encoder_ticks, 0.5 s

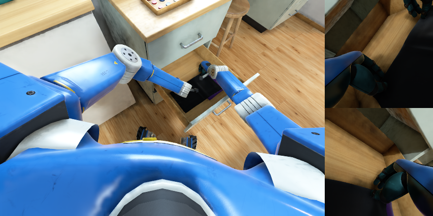R joints 40 19 -41 37 48 -18 -3, 706 -166 352, 16 6 -99, 94 29 17, 14, tips 15 32 124, 21 62 125, 4 61 125. L joints 64 8 -110 63 34 -66 126, 544 -8 344, 2 1 -100, -92 -40 -3, 15, tips 15 -32 124, 21 -62 125, 4 -62 125. Torso joints 326. Base. Camera 108 9 1090, 35 6 -93, 17 -99 0
2500,2259,1584,2465,2589,1846,2012,14,15,32,124,21,62,125,4,61,125,2777,2136,794,2768,2436,1298,3487,15,15,-32,124,21,-62,125,4,-62,125,326,0,0,2048

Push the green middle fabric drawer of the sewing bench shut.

2461,2295,1636,2630,2442,1748,2134,15,15,32,124,21,62,125,4,61,125,2829,2189,819,2864,2459,1258,3479,15,15,-32,124,21,-62,125,4,-62,125,326,0,0,2048
